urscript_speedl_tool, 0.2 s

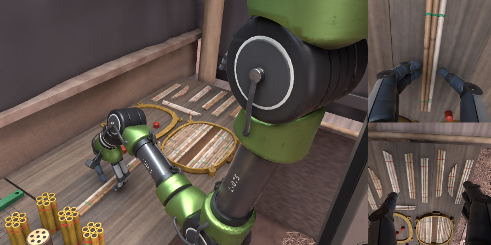R 250 513 1254, 0 100 0, 90 0 -43, 126, tips 0 -75 146, 12 74 147, -12 74 147. L -179 656 718, 0 100 0, -87 0 50, 36, tips 0 27 146, 12 -26 146, -12 -26 147. Base. Camera 675, 3 53 85, 100 -5 0

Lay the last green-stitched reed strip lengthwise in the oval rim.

speedl(in_tool([0.000, 0.000, 0.000, 0.00, 0.00, 0.00]), a=5) # right
rq_move(0) # right
set_thumb([0.000, 0.000, 0.000]) # right
set_index([0.000, 0.000, 0.000]) # right
set_middle([0.000, 0.000, 0.000]) # right
speedl(in_tool([-0.001, -0.002, 0.004, 0.00, 0.00, 0.00]), a=5) # left
rq_move(183) # left
set_thumb([0.000, 0.000, 0.000]) # left
set_index([0.000, 0.000, 0.000]) # left
set_middle([0.000, 0.000, 0.000]) # left
set_base([0.000, 0.000, 0.00])
